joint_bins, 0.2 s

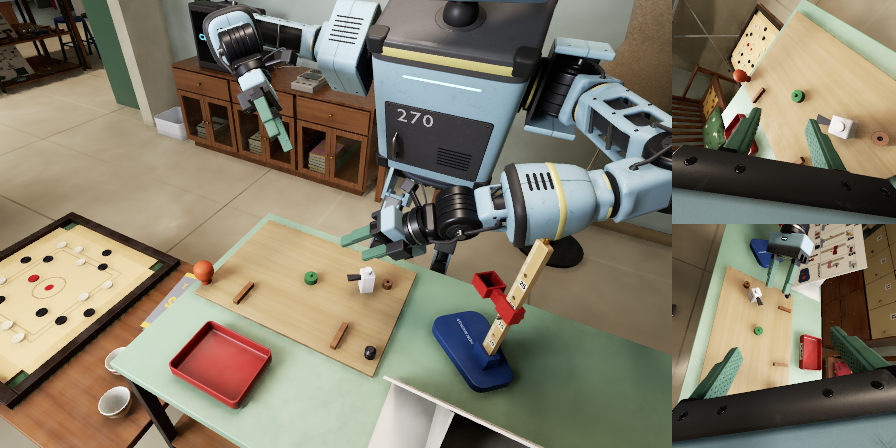R joints -20 97 55 131 114 -47 -79, 427 -243 305, 37 65 -66, 73 24 64, 110. L joints 118 30 -111 104 105 -21 -90, 488 -35 150, 9 -76 -64, -46 54 -71, 56. Torso joints 416. Base. Camera 986 136 638, -71 -31 -63, -44 90 4

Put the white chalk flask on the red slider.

128 128 128 128 128 128 128 255 117 125 148 116 144 93 77 130 128 128 128 128
